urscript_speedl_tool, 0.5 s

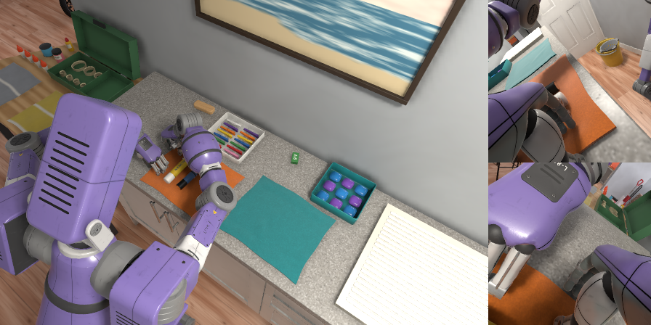R -260 993 772, 3 100 -2, -80 4 60, 37, tips 15 21 124, 21 72 125, 4 73 125, -12 73 122. L -327 997 686, 3 100 -2, -80 4 60, 37, tips 15 -20 124, 21 -72 126, 5 -73 125, -12 -73 122. Base. Camera 1013, 1 81 58, 100 -1 0

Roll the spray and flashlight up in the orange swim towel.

speedl(in_tool([0.000, -0.002, 0.010, 0.00, 0.00, 0.00]), a=5) # right
rq_move(180) # right
set_thumb([-0.001, 0.010, 0.000]) # right
set_index([0.000, -0.008, 0.000]) # right
set_middle([0.000, -0.007, 0.000]) # right
set_ring([0.000, -0.012, 0.000]) # right
speedl(in_tool([0.000, -0.004, 0.001, 0.00, 0.00, 0.00]), a=5) # left
rq_move(182) # left
set_thumb([0.000, -0.011, 0.000]) # left
set_index([-0.001, 0.011, -0.001]) # left
set_middle([-0.002, 0.010, -0.001]) # left
set_ring([0.000, 0.010, 0.000]) # left
set_base([0.000, 0.000, 0.000])
